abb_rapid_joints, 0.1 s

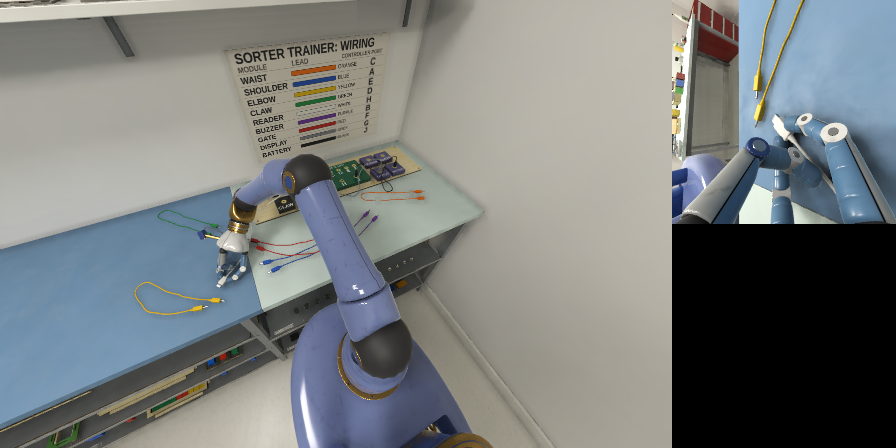R joints 0 53 25 85 28 70 51, 445 290 16, -52 57 -64, 43 -47 -77, 21, tips 0 28 100, 13 1 144, -15 3 146. Torso joints 455. Base. Camera 9 117 654, 57 -28 -77, -44 -90 0
MoveAbsJ [0.4,53.1,24.9,85.2,27.5,69.6,51.0], vmax, fine, tool0;
g_MoveTo 21.1;
Set_thumb [0.0,27.5,99.9];
Set_index [12.9,1.1,144.5];
Set_middle [-14.7,3.4,145.7];
Set_torso [454.6];
Set_base [0.0,0.0,0.0];

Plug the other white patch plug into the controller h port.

MoveAbsJ [1.1,50.6,25.1,85.7,27.8,71.4,51.8], vmax, fine, tool0;
g_MoveTo 6.1;
Set_thumb [0.0,27.4,99.9];
Set_index [-1.1,0.4,138.1];
Set_middle [-0.4,0.3,139.4];
